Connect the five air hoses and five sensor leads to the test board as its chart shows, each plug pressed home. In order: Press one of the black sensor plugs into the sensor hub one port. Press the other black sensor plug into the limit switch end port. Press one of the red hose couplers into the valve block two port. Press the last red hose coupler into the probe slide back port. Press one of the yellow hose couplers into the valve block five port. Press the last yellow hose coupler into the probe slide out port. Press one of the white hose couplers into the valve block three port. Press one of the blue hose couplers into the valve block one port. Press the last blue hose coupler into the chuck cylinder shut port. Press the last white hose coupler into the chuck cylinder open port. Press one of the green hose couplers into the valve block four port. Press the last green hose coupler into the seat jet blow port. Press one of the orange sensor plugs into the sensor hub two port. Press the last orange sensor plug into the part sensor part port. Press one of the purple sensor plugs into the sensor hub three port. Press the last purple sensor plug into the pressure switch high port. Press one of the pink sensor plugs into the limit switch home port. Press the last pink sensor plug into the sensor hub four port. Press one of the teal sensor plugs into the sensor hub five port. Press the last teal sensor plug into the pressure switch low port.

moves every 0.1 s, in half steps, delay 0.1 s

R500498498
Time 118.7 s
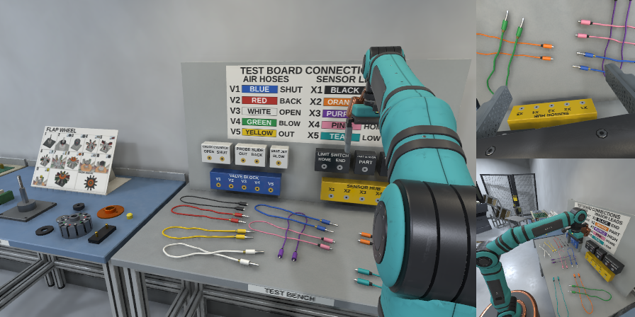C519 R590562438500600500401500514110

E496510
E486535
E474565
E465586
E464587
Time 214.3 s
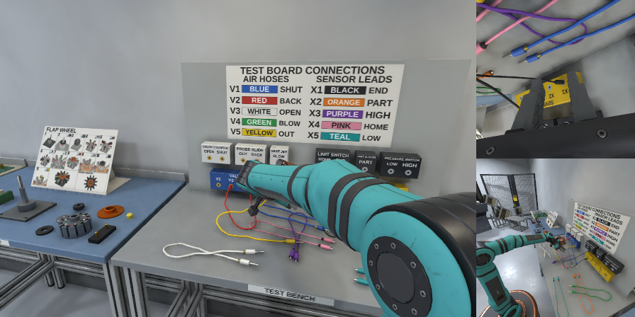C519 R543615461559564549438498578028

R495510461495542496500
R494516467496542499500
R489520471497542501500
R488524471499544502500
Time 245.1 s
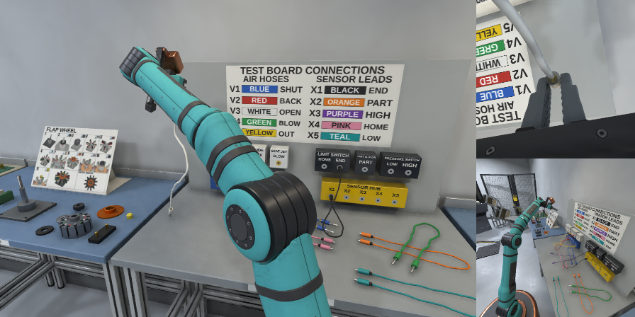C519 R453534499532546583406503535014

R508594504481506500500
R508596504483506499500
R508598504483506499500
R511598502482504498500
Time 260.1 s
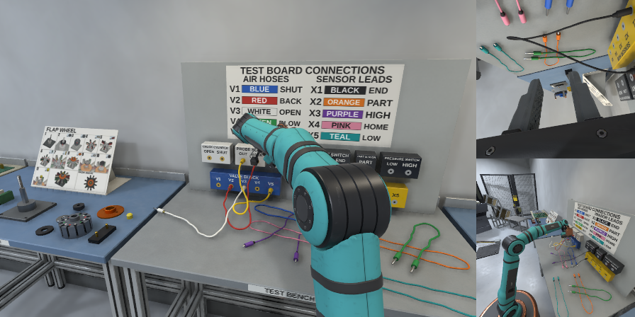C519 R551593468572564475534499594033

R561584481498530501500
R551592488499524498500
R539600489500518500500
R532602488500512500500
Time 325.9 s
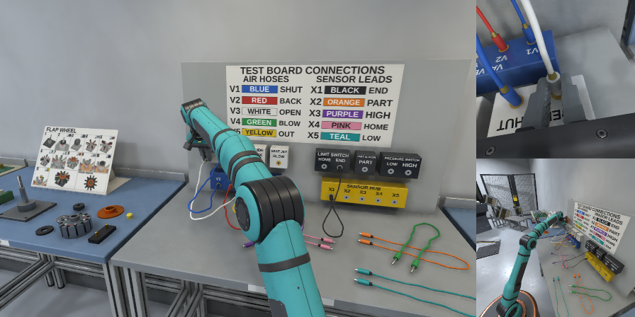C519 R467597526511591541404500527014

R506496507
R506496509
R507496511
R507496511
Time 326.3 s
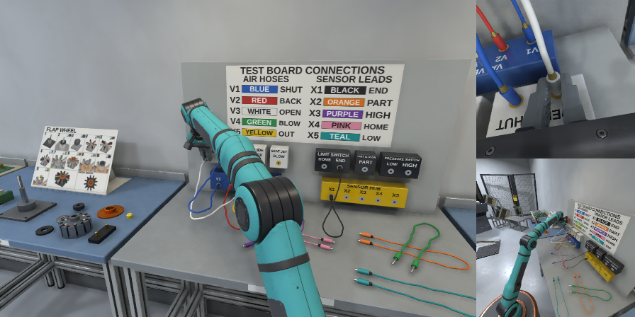C519 R467597526511591541404500527014

R507496511
R506496509
R506496509
R506496509
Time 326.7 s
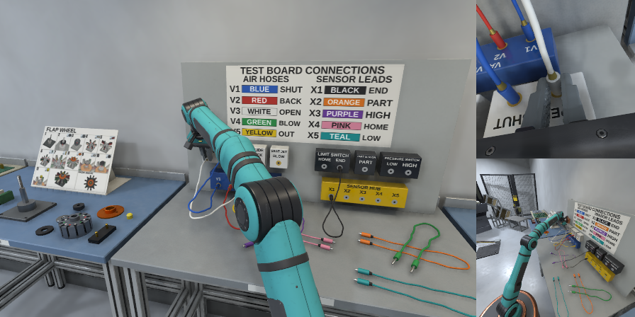C519 R467597527511591541404500527014

R507496511
hold
hold
hold
R506498507
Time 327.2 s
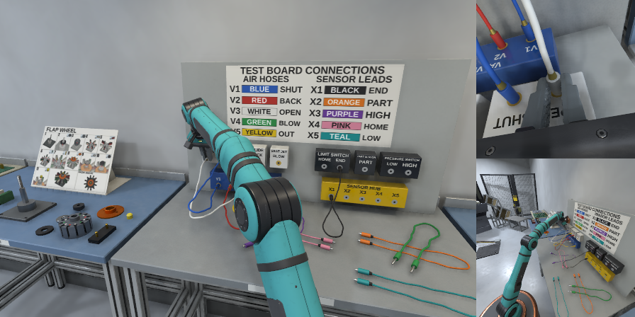C519 R467597527511591540404500527014

R505498503
R504498499
R503498495
R503496495
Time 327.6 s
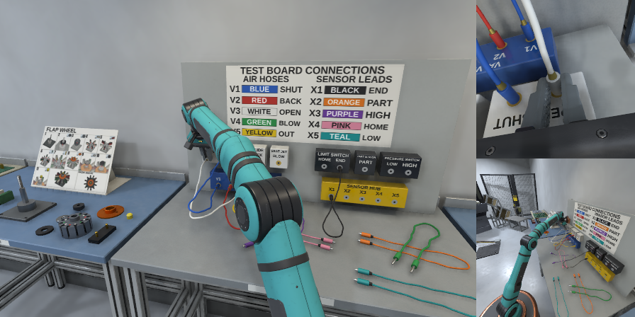C519 R467597527511590541404500526014

R503496495
R502496493
hold
R502496491
hold
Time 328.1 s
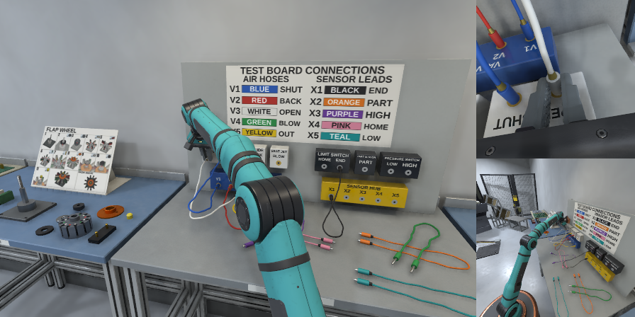C519 R467597527511590542404500527014

R501496498500500500500
hold
R501496498
hold
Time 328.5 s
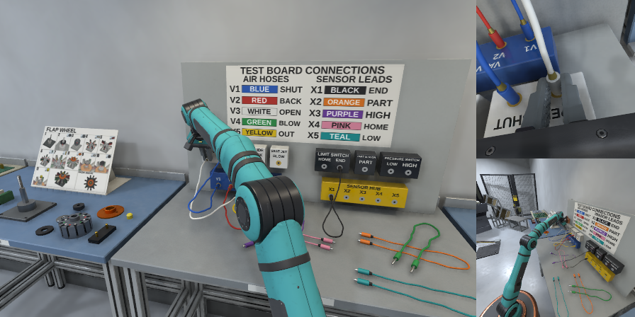C519 R467597527511590542404500527014

hold
hold
R501496496500500500516
hold
hold
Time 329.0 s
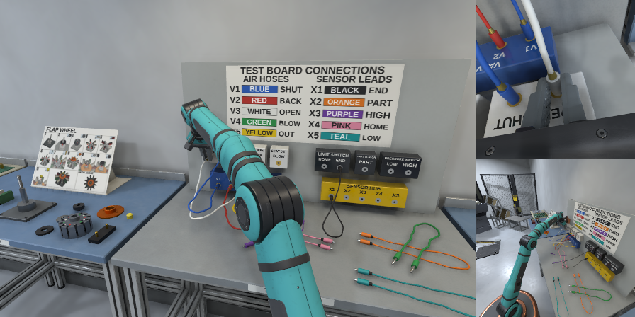C519 R467597527512590542404500527024

R503496497
R504496499
hold
R501494496
R500486490
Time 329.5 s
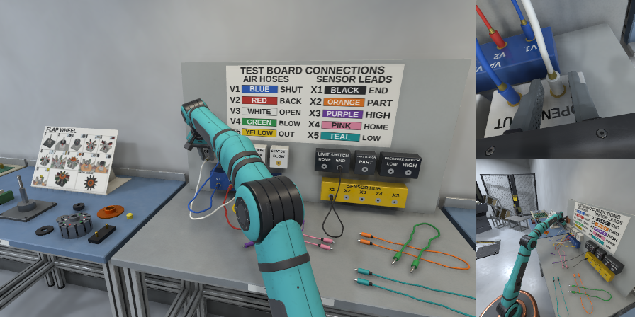C519 R467597527511590542404500527030

R497472480
R495450470
R492430461
R491414455
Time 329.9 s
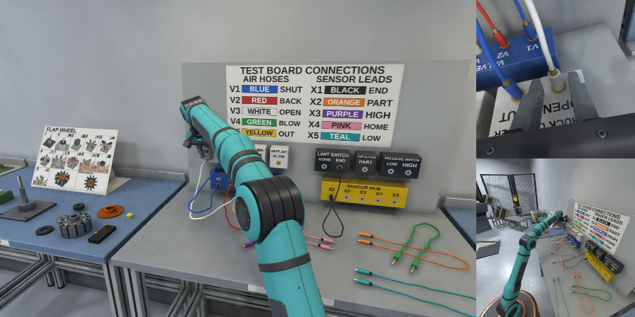C519 R466591524512590542404500527030

R493414454
R496440468
hold
hold
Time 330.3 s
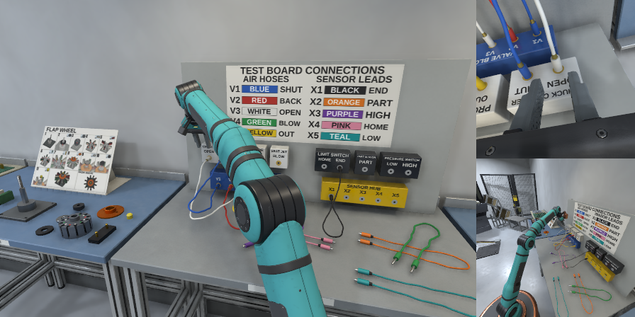C519 R465579517511590542404500526030

hold
hold
hold
hold
hold
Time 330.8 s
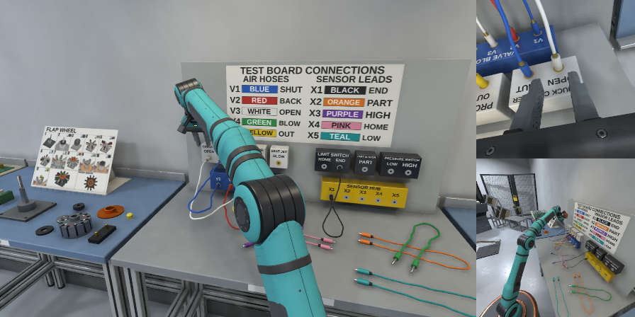C519 R465579517512590542404500527030

R504496499
hold
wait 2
B500499500
B500493500
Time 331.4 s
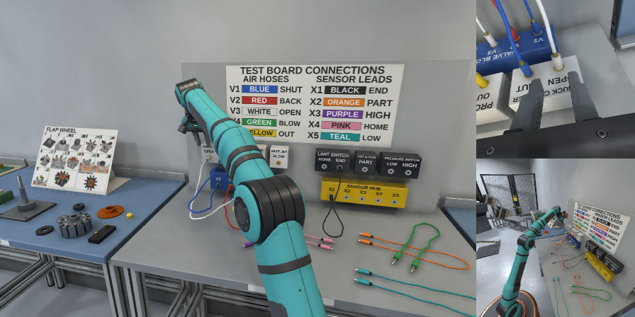C519 R465579518512590542404500527030

B498483500
R505494497 B496470500
B495459500
B494449500
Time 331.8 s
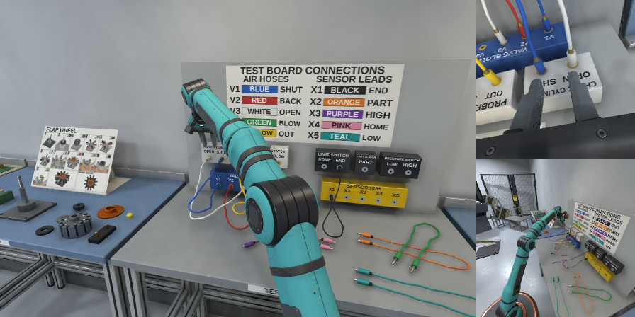C519 R473579515512590542404500527030

B493442500
B493436501
B493432501
B492431500
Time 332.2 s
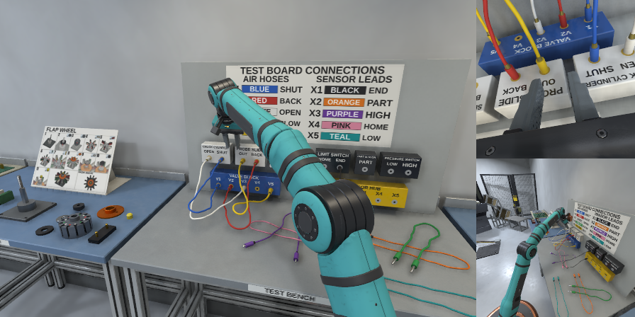C519 R497578509511590542404500526030

B492432500
B492436500
B493442500
B494450500
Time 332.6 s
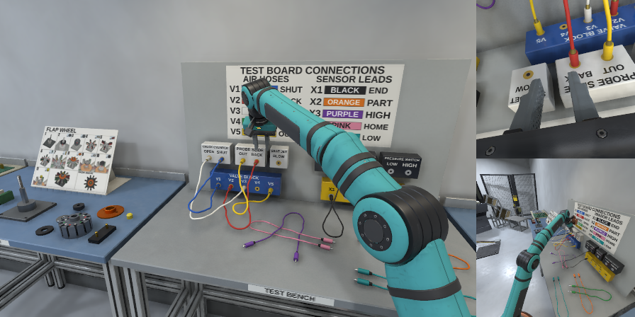C519 R524578502511590542404500526030

B496459500
B497470500
B498483500
hold
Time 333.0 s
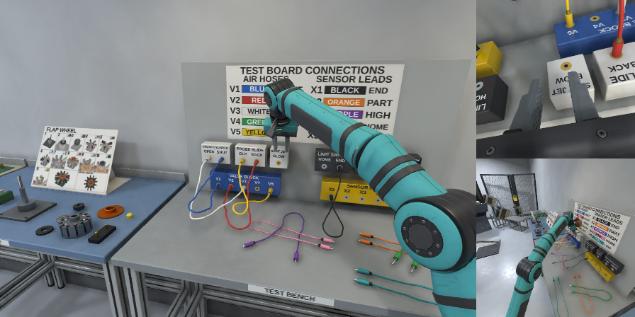C519 R539578498511590542404500526030

hold
hold
hold
hold
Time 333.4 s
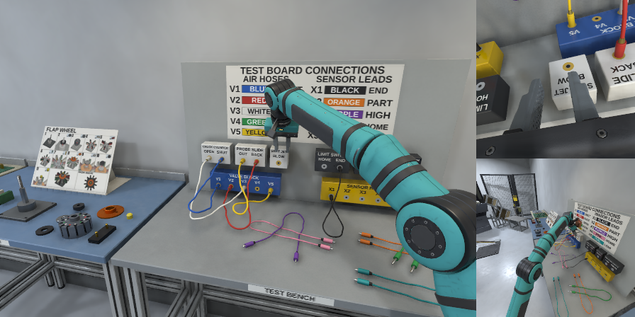C519 R539579498511590542404500526030

hold
hold
R512496491502492500500
R526496481502484500500
R544494469506474501500
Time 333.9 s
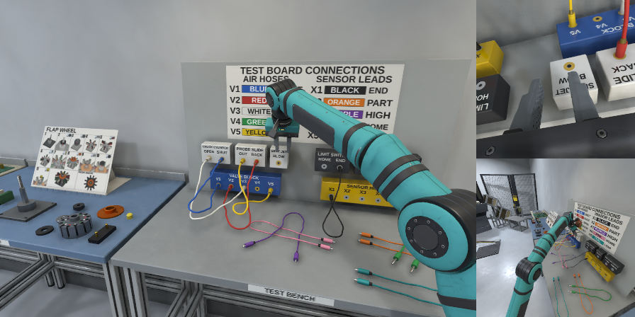C519 R540579497511590543403500524030

R555494460506466501500
R559496454508460501500
R559498452508458499500
R558502450508458500500
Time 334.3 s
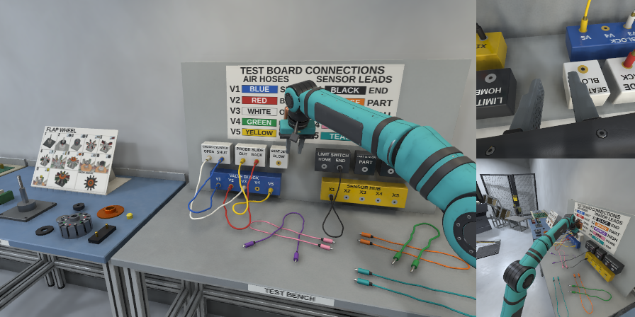C519 R550578490500588548400500500030

R560502450506460500500
R563502448506460501500
R563502447506458501500
R565504447506458501500
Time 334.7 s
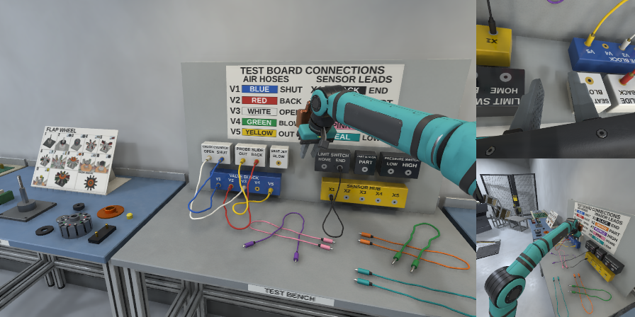C519 R560579482489586550403500478030

R569504445503458503500
R568504444503460503500
R567502444501458503500
R565502446502458501500
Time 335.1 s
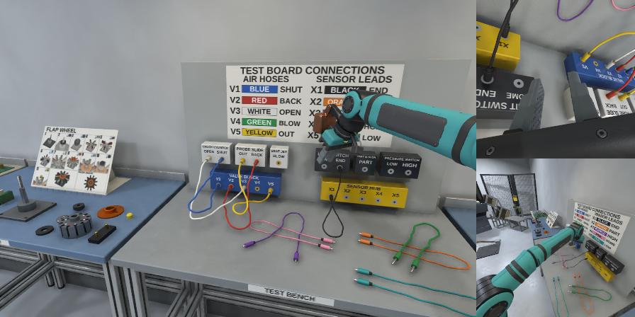C519 R571581473475584547412500453030

R567506448502458501500
R566508446503458502500
R567508443502458504500
R566510444502458504500
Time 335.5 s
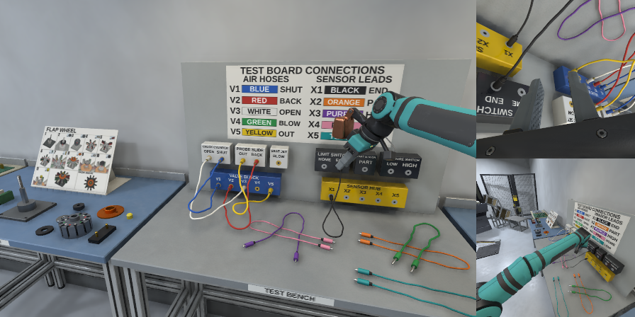C519 R583582464462583541427500432030

R567516448501460504500
R566518451503460503500
R566522452502458503500
R564522452502458503500
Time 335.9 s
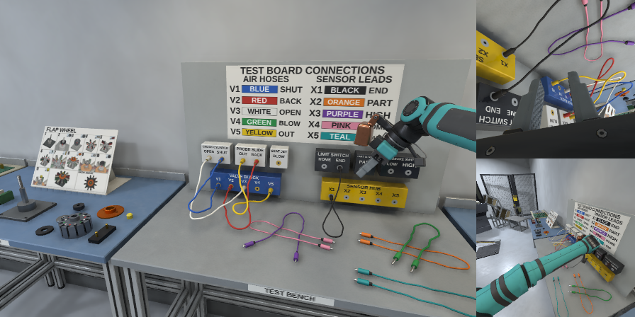C519 R595585455451582531446500416030

R563524452500458504500
R559524451500458504500
R557526453501458504500
R550528453501458504500
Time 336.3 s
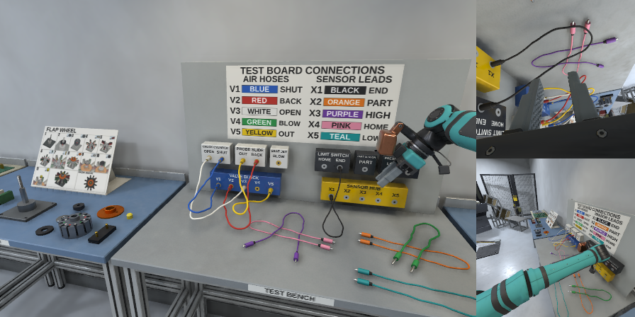C519 R607590445441579517473500404030

R545530456501458504500
R544534458499458504500
R542536459498458504500
R542538458498458504500
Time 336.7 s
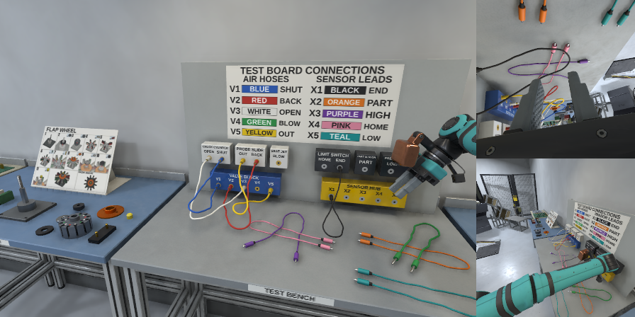C519 R614596439437578504496501400030

R543540459498458504500
R542540462498458502500
R540542464498458502500
R536546465498458502500
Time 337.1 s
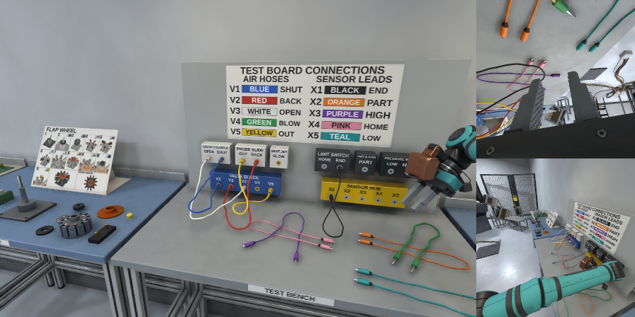C519 R622603432436576487521501402030

R533550466497458503500
R527556467494458504500
R523562468494458504500
R514568469493458505500
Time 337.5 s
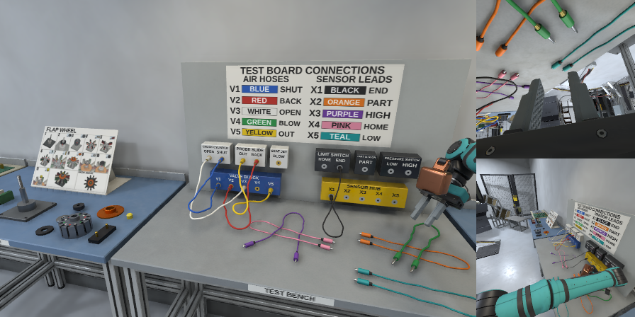C519 R628612426439574470545501411030

R505574468494458506503
R497576469494464505500
R495572471493472505497
R496558478495480503500
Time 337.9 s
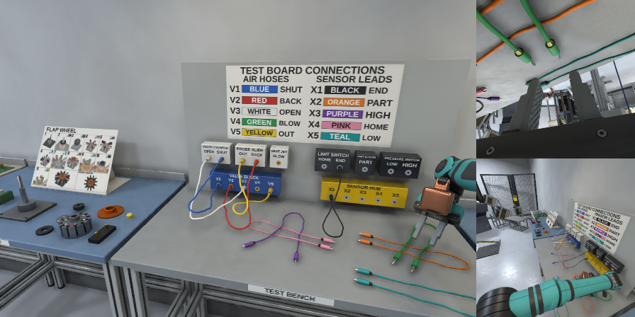C519 R628626421446570454565501424031

R498542484497486503500
R497522491499492501500
hold
hold
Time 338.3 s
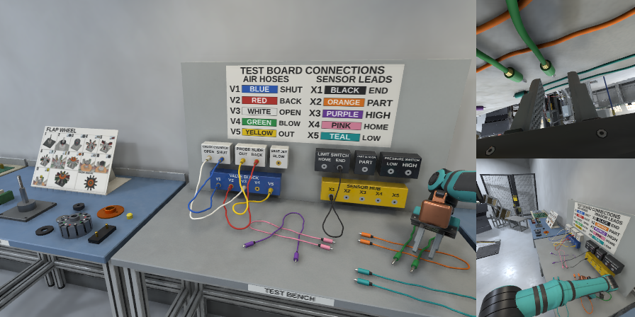C519 R628633418448568448571501430029

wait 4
R497498497
hold
hold
R499498499
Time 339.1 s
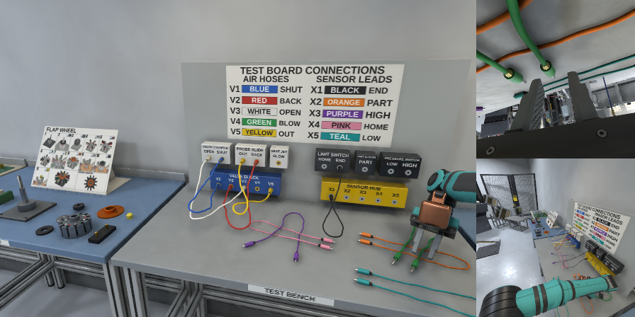C519 R628633418449568448571500430029

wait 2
R493500498500498500500
R488504495
R481510493
R479514492499498501500
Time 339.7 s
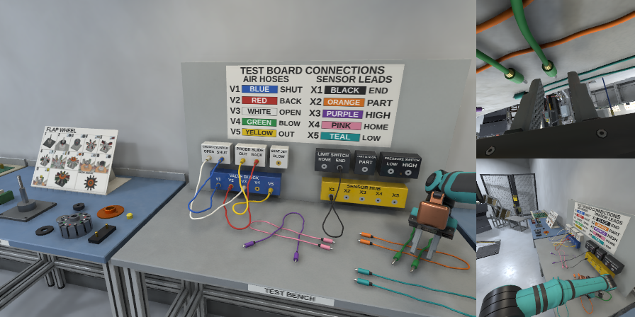C519 R626634418449568447572500431029

R483516493
R489520494
R492518494
R495514494
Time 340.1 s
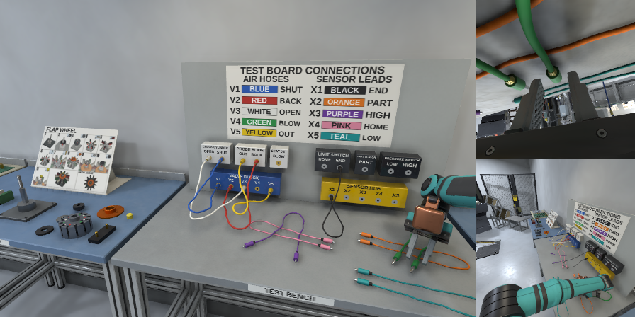C519 R623638417449567446573500431029

R496508495
hold
hold
R499496498500500500471
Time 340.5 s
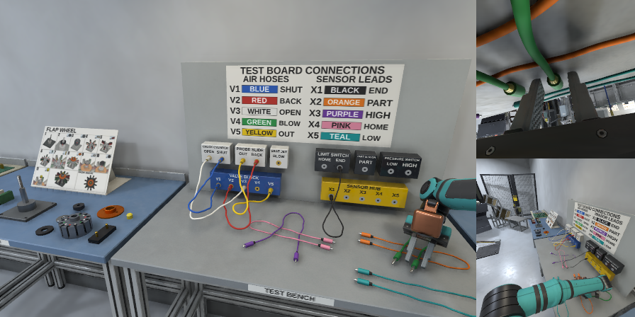C519 R623639417449567446572500431029

hold
hold
hold
hold
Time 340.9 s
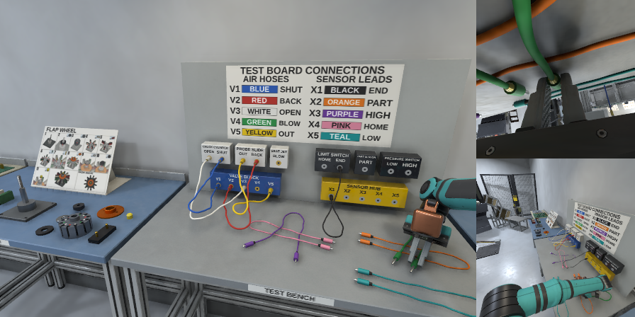C519 R623639417449567446572500431014

hold
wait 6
R500488500500504500500
R500474503498512501500
R501454504498520504500
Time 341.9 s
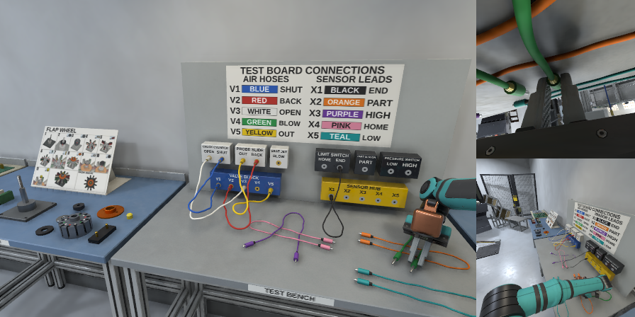C519 R623639417449567446572500431014

R501438504498526504500
R499418501499532504500
R492404500499534501500
R486392498499534502500
